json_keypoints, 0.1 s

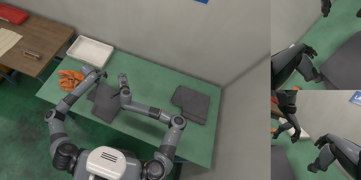R 632 76 177, 38 17 -91, 88 24 41, 70, tips 17 3 123, 28 90 124, 6 90 125, -16 90 121. L 666 241 104, -11 5 -99, -89 45 12, 70, tips 17 -3 123, 28 -90 125, 6 -90 124, -16 -90 121. Base. Camera 108 -56 1162, 44 1 -90, 17 -98 8
{"right": {"points": [586.7, 55.8, 285.6, 592.7, 65.3, 157.9, 671.9, 87.2, 195.1], "thumb": [16.7, 3.4, 123.4], "index": [27.5, 90.3, 124.4], "middle": [5.6, 89.7, 124.6], "ring": [-16.5, 90.4, 120.8]}, "left": {"points": [678.9, 234.8, 222.8, 626.0, 261.6, 109.2, 705.9, 221.1, 98.3], "thumb": [17.0, -3.4, 123.3], "index": [27.5, -90.3, 124.5], "middle": [5.6, -89.9, 124.4], "ring": [-16.4, -90.0, 121.0]}, "base": [0.0, 0.0, 0.000]}

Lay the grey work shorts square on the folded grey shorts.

{"right": {"points": [596.4, 38.7, 269.0, 583.8, 47.6, 141.9, 670.1, 52.3, 165.2], "thumb": [16.8, 4.0, 123.4], "index": [27.4, 90.2, 124.4], "middle": [5.6, 89.6, 124.4], "ring": [-16.4, 90.6, 120.8]}, "left": {"points": [679.1, 234.4, 222.7, 626.5, 261.1, 109.1, 705.8, 220.9, 98.2], "thumb": [17.1, -3.5, 123.4], "index": [27.4, -90.2, 123.8], "ring": [-16.3, -90.1, 121.0]}}
